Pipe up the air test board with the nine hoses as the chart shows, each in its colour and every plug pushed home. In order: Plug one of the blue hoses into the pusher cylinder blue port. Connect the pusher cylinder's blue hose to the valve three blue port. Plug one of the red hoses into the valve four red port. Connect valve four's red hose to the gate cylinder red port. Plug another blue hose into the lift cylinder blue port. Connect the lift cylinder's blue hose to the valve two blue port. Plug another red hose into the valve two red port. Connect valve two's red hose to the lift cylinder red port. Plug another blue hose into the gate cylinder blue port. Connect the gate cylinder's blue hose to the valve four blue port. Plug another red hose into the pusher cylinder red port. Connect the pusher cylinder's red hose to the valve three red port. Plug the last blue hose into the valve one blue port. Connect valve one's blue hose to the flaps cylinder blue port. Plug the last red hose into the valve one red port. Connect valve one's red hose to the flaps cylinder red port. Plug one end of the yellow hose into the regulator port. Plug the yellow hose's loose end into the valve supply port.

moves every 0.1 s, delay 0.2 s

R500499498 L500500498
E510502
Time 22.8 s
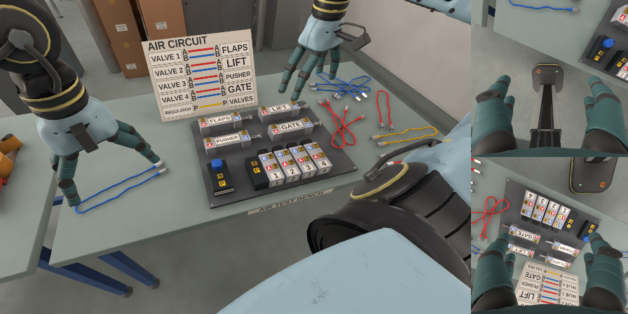C551 R544570364500600500421500439112t519434631i519566631m481566631r481434631e595526308 L449574305500600500579500561112t519566631i519434631m481434631r481566631e403531245 E461551

E535506
E568511
E598515
E613518
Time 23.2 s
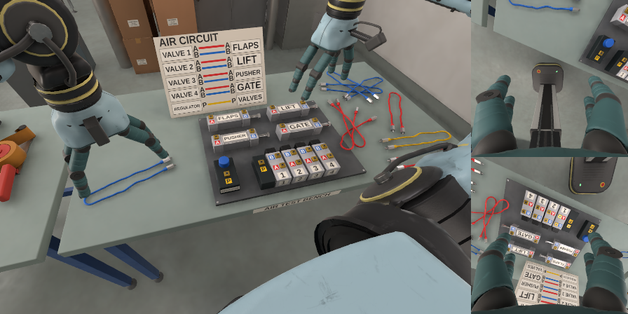C552 R554570360500600500416500445112t519434631i519566631m481566631r481434631e601526301 L455574309500600500584500555112t519566631i519434631m481434631r481566631e405531252 E466552

E610518
L499499499 E588514
E554509
hold
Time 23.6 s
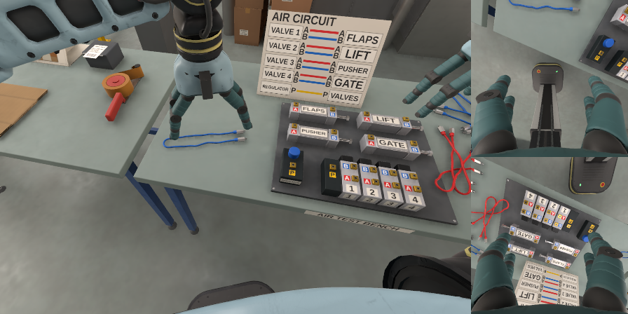C556 R605569324500600500401500488112t519434631i519566631m481566631r481434631e621524250 L494573322500600500599500512112t519566631i519434631m481434631r481566631e424530293 E492556

hold
hold
hold
hold
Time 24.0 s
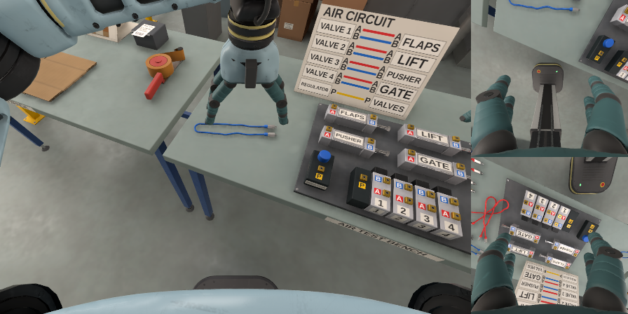C558 R617568309500600500400500501112t519434631i519566631m481566631r481434631e622524234 L506573322500600500600500499112t519566631i519434631m481434631r481566631e433530303 E500557

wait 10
L499499498
R499493499e500494501 L499493498e501494500
R499485499e500486501 L499485499e501486500
R499476498e500478501 L499477499e501478500
R499474498e500475501 L498474499e501475500
R499476498e501476501 L498477498e501477501
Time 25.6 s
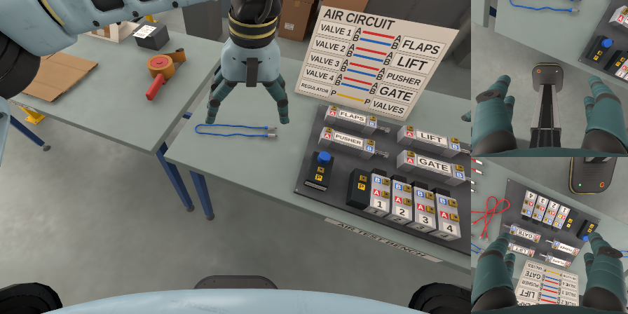C558 R617568309500600500400500501112t519434631i519566631m481566631r481434631e622525233 L506572322500600500600500499112t519566631i519434631m481434631r481566631e433530303 E500557

R499484498e501484501 L499485498e501484500
L499493499
hold
R499499499
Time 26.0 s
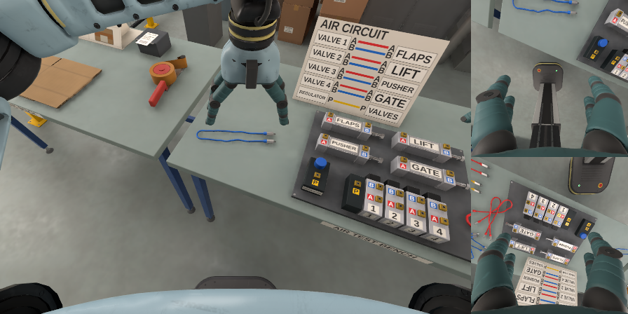C558 R617569309500600500400500501112t519434631i519566631m481566631r481434631e622524234 L506573322500600500600500499112t519566631i519434631m481434631r481566631e433530304 E500557

hold
hold
B500499499
B502493492
B506482480
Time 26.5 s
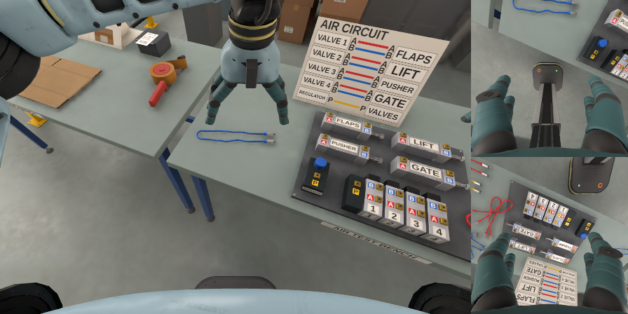C558 R617568309500600500400500501112t519434631i519566631m481566631r481434631e622524233 L506573322500600500600500499112t519566631i519434631m481434631r481566631e433529303 E500557

B509470467
B512461457
R507503500 B514454449
B515449443
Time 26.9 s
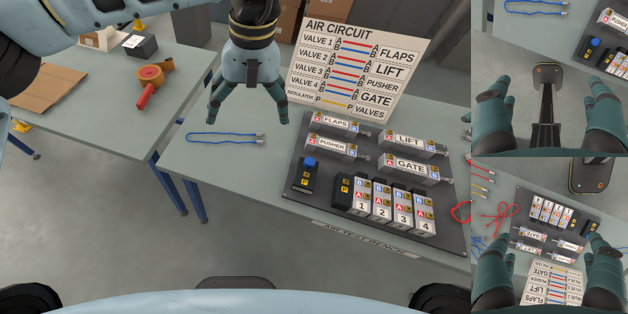C558 R618567309500600500400500501112t519434631i519566631m481566631r481434631e625524234 L507572323501600500600499499112t519566631i519434631m481434631r481566631e436529304 E500557

B515447441
B514447442
B513450445
B512457452
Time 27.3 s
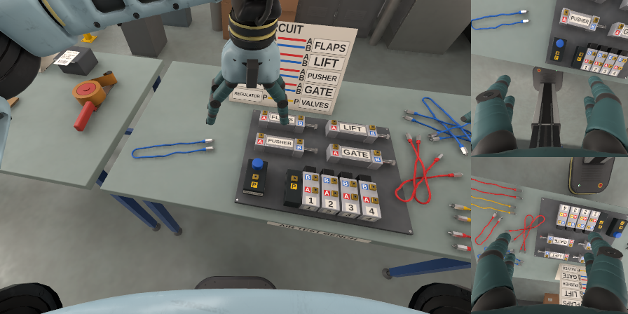C558 R617569309499600500400499501112t519434631i519566631m481566631r481434631e622524233 L506573322500600500600500499112t519566631i519434631m481434631r481566631e433529303 E500557

B511465461
B508474471
B505486484
hold
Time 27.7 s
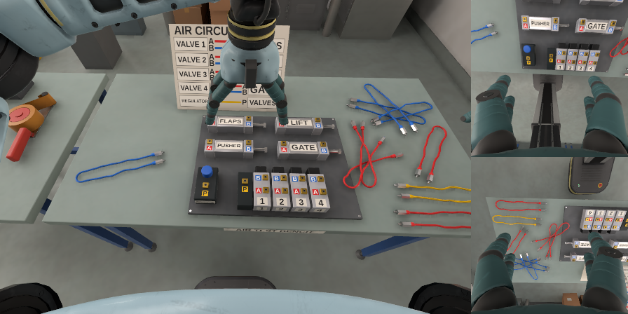C558 R616569309499600500400499501112t519434631i519566631m481566631r481434631e620524233 L505572322499600500600501499112t519566631i519434631m481434631r481566631e430529303 E500557

hold
hold
hold
hold
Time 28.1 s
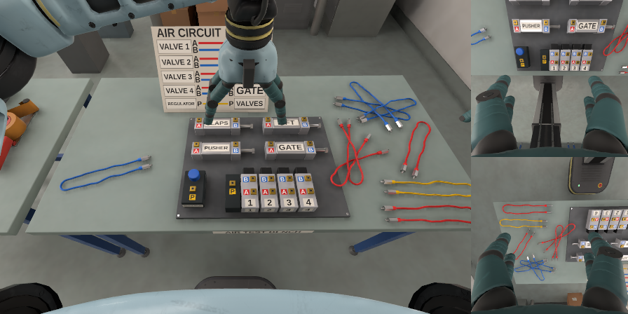C558 R616568309500600500400500501112t519434631i519566631m481566631r481434631e622524233 L505572322500600500600500499112t519566631i519434631m481434631r481566631e431529303 E500557

hold
hold
hold
hold
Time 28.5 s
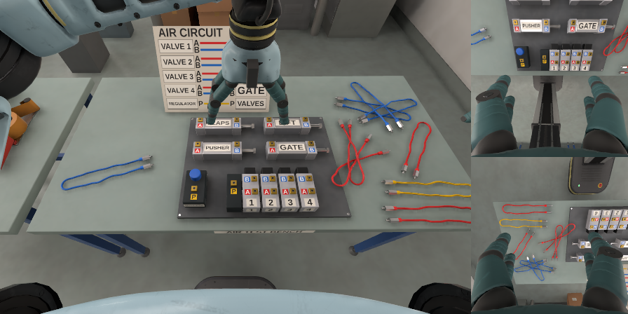C558 R617569309499600500400499501112t519434631i519566631m481566631r481434631e622524233 L506573322500600500600500499112t519566631i519434631m481434631r481566631e432529303 E500557

hold
hold
hold
L487502503501496500500t500495500i500505500m500505500r500495500
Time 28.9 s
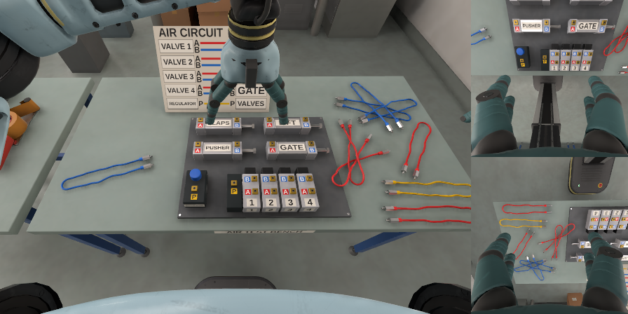C558 R617568309500600500400500501112t519434631i519566631m481566631r481434631e623524233 L506572322500600500600500499112t519566631i519434631m481434631r481566631e433529304 E500557

L471506508502491500500t500488500i500512500m500512500r500488500
L452515513503483500500t500488500i500512500m500512500r500488500
L440523517503477500500t500489500i500511500m500511500r500489500
L434530518501470500500t500489500i500511500m500511500r500489500
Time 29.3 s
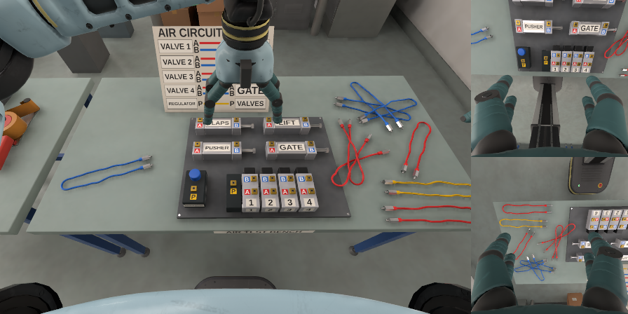C558 R616569309499600500400499501112t519434631i519566631m481566631r481434631e622524233 L502573324500600501600500503105t519560631i519439631m481439631r481561631e429530303 E500557

L433535518500466499500t500489495i500511497m500511497r500489497
L433538517499462497500t500489489i500511492m500511492r500489492
L434540515499460496500t500484482i500514485m500514485r500486485
L434542514498457495500t500486485i500515483m500515483r500485483
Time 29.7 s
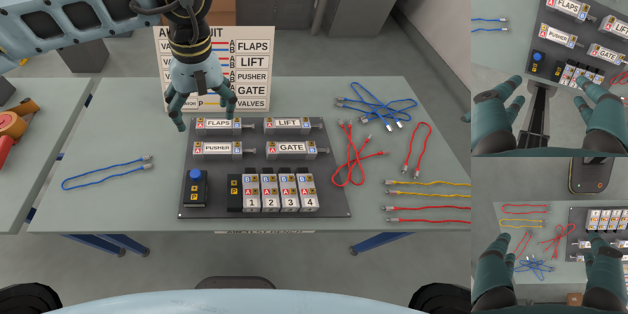C558 R617568309499600500400499501112t519434631i519566631m481566631r481434631e623524233 L482583331500600503594499535075t519545630i519453631m481453631r481547631e412535299 E500557

L435544513498456495500t500490489i500512486m500512486r500488486
L436546513498454495500t500491495i500509491m500509491r500491491e466517470
L437547512498454495500t500497498i500508495m500509495r500491495
L439548512499455496500t500497499i500503498m500503498r500497498
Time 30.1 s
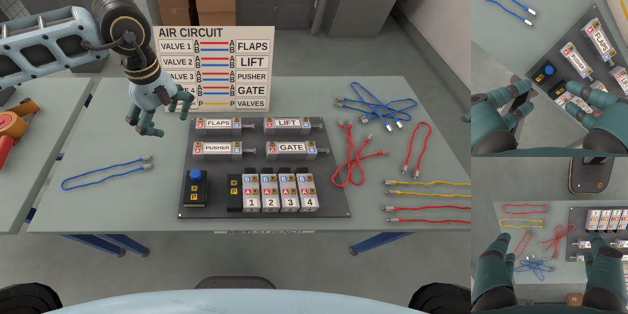C558 R617568309499600500400499501112t519434631i519566631m481566631r481434631e623524233 L460597336505600502565495576041t519527612i519470614m481470614r481530614e395543290 E500557

L441550511499456497500t500498500i500503499m500502499r500497499
L445553510498459500500t500498499i500502499m500502499r500498499
L449557509497463502500t500496498i500506497m500507497r500494497
L457560508497469505500t500499500i500502500m500502500r500498500
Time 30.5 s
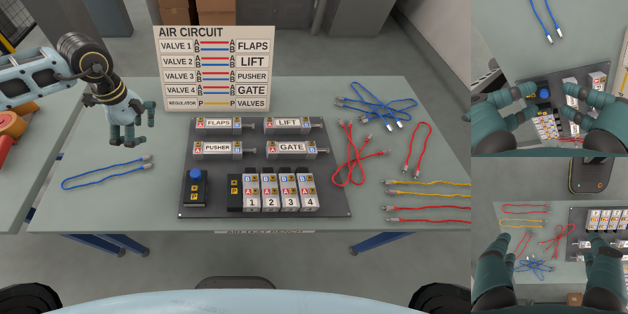C558 R617568309499600500400500501112t519434631i519566631m481566631r481434631e623524234 L439614342510599503516495599030t519523610i519476610m481477610r481523610e386549280 E500557

L466561506497475507500
L477552505497483507500i500499501
L486540503498490505500m500499500r500501500
L493523501
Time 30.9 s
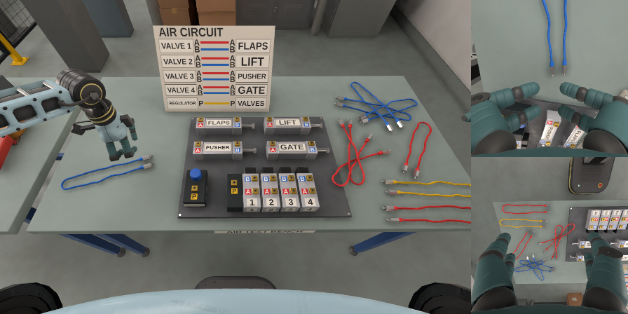C558 R617568309500600500400500501112t519434631i519566631m481566631r481434631e623524234 L423634345505600502476500597025t519520609i519480609m481480609r481520609e386555280 E500557

L498510500
L500503499
hold
hold
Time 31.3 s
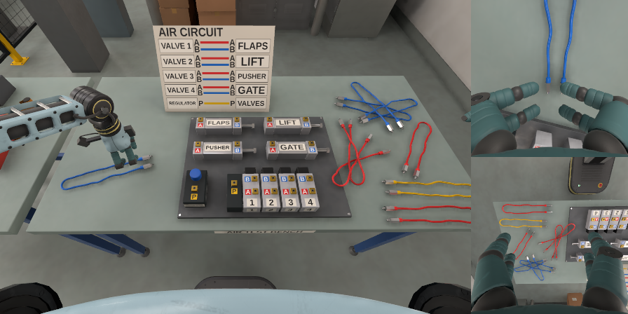C558 R617568309500600500400500501112t519434631i519566631m481566631r481434631e623524233 L419645346500600499467501595025t519521609i519479609m481479609r481521609e389559282 E500557

hold
L499508498
L498517496500501501500
L497524495
L496526495e505506503
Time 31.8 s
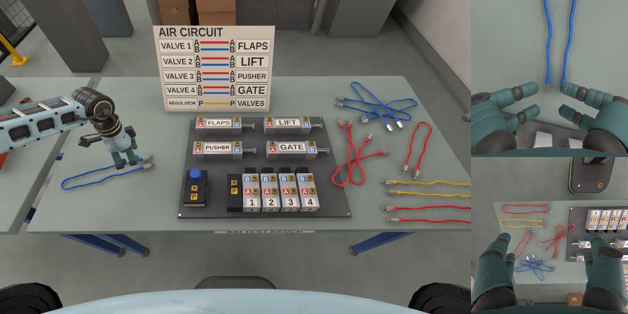C558 R617568309500600500400500501112t519434631i519566631m481566631r481434631e623524233 L419646346500600500468500595025t519521609i519479609m481479609r481521609e389559282 E500557

L496526495501501500500
L497525495
L497524495
L499521497
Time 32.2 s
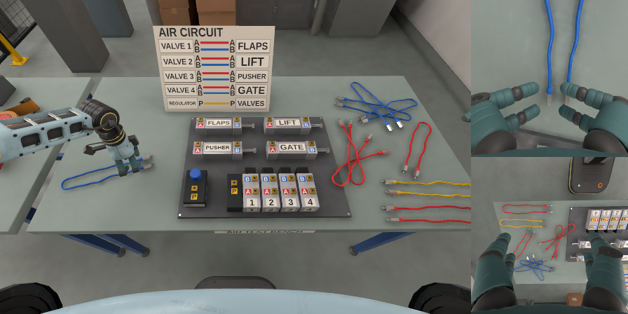C558 R617568309500600500400500501112t519434631i519566631m481566631r481434631e623524233 L418655344500600500469500595025t519521609i519479609m481479609r481521609e391562283 E500557

L499517498
L500513499
L499510499
L500507500
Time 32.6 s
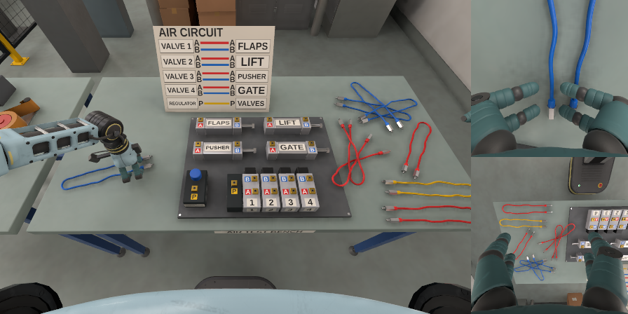C558 R617568309500600500400500501112t519434631i519566631m481566631r481434631e623524233 L417663344500600500469500595025t519521609i519479609m481479609r481521609e393566284 E500557

L499504501
L499501502
hold
L499500501
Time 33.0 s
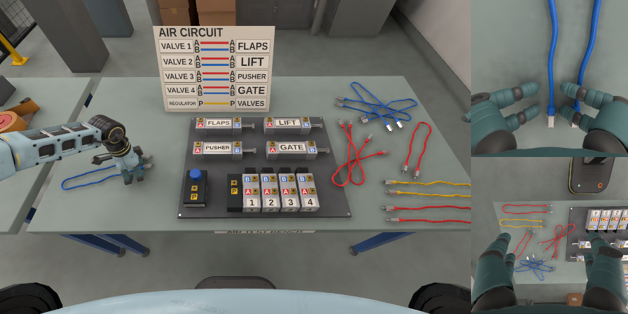C558 R617568309500600500400500501112t519434631i519566631m481566631r481434631e623524233 L417666344500600500469500595025t519521609i519479609m481479609r481521609e394567285 E500557

hold
hold
hold
hold
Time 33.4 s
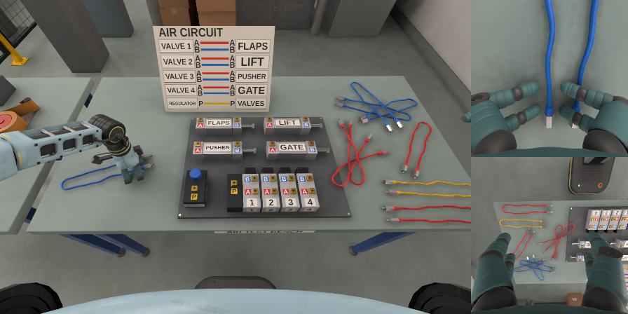C558 R617568309500600500400500501112t519434631i519566631m481566631r481434631e623524234 L417666345500600500469499595025t519521609i519479609m481479609r481521609e394568285 E500557

Lr500500501
L499499498
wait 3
L499502499499500501500
L499503499
L500503499
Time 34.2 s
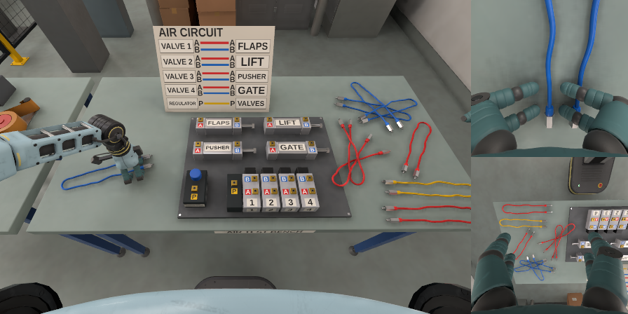C558 R617568309500600500400500501112t519434631i519566631m481566631r481434631e623524233 L417666344499600500469499595025t519521609i519479609m481479609r481521609e394567285 E500557

Lr500501500
hold
Lt500501500
hold
Li500499500m500499501r500501501
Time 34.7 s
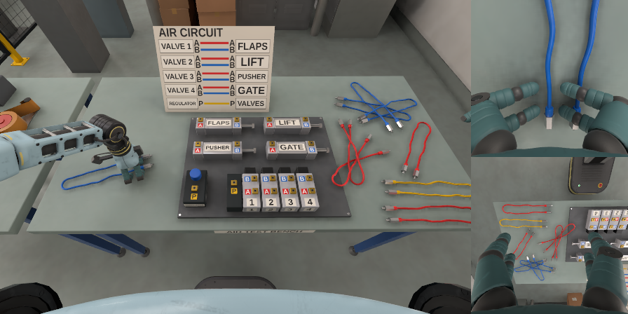C558 R617568309500600500400500501112t519434631i519566631m481566631r481434631e622524234 L417666345499600500469500595025t519521609i519479609m481479608r481521608e394568286 E500557

L500504499
L499505499
L499506499m500499502
Li500499501
Lr500502502
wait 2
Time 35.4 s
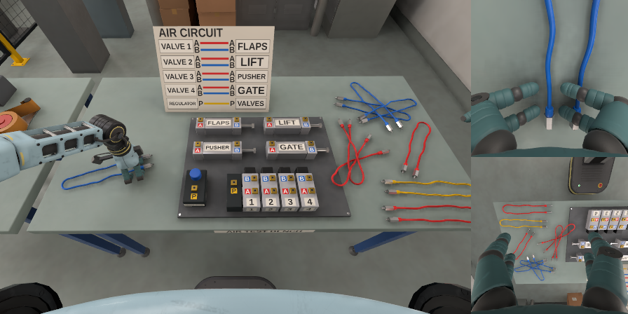C558 R617568310499600500400499501112t519434631i519566631m481566631r481434631e622524234 L417666345499600500469500595026t519521609i519479608m481479608r481521608e394568286 E500557

Lt500496501i500504501m500504502r500496502
L500506499499501500500m500504501r500496501
Lt500495501i500504501m500504501r500496501
Lt500495501i500504501m500504501r500496501
Lt500496501i500504501m500504501r500496501
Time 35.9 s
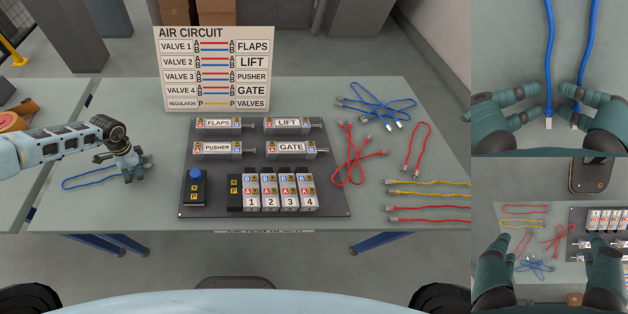C558 R617568310499600500400499501112t519434631i519566631m481566631r481434631e622524234 L417666345499600500470500595019t519517609i519482608m481483608r481517608e394568286 E500557

Lt500496501i500504501m500504501r500496501
Lt500496501i500504501m500504501r500496501
Lt500496501i500504501m500499501r500499501
Lt500496501i500504501r500502501
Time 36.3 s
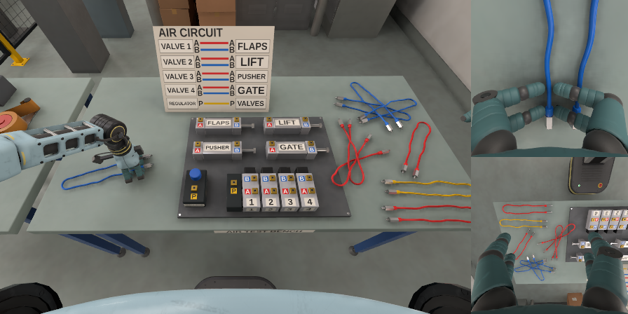C558 R617568310499600500400499501112t519434631i519566631m481566631r481434631e622524234 L417666345499600500470500595008t519511608i519487608m481487608r481512608e395568286 E500557

Lt500496501i500504501
Lt500496501i500504501
Lt500499499i500502498m500502499r500498499
Lt500496496i500508494m500508495r500491495
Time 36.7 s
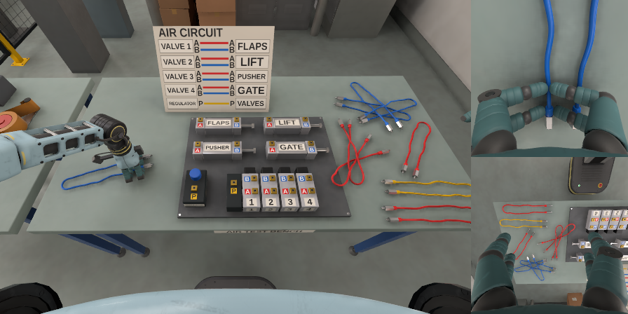C558 R617568310499600500400499501112t519434631i519566631m481566631r481434631e622524234 L417666345499600499470500595001t519507609i519490609m481487608r481513608e395568286 E500557

Lt500492493i500513490m500513491r500487491
Lm500513492r500487492
hold
Lr500489493
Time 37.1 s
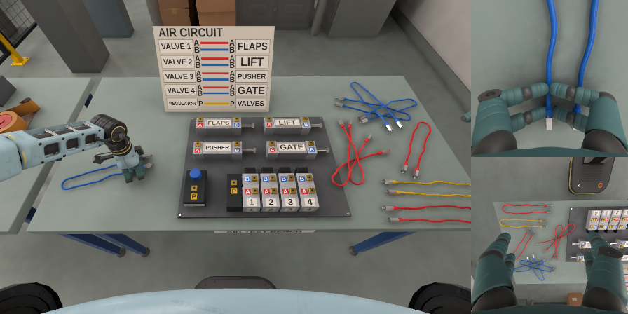C558 R617568309500600500400500501112t519434631i519566631m481566631r481434631e622524234 L417667345499600499470500595000t519507607i519491607m481489607r481510607e395568286 E500557

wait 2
L501486499500499500500
L505468500500496497500
L513451501503485488500
L522444499505472477500
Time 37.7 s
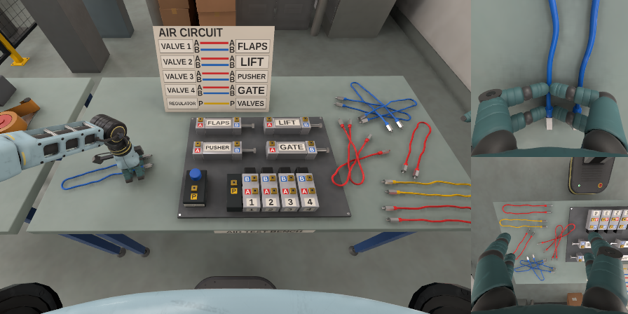C558 R617568309500600500400500501112t519434631i519566631m481566631r481434631e622524234 L417666344499600499470501595000t519507608i519492608m481489607r481510607e395568286 E500557

L533446499503461468500r500488491
L542452500498455463500
L550462503492454461500i500512491
L555471505486454461500
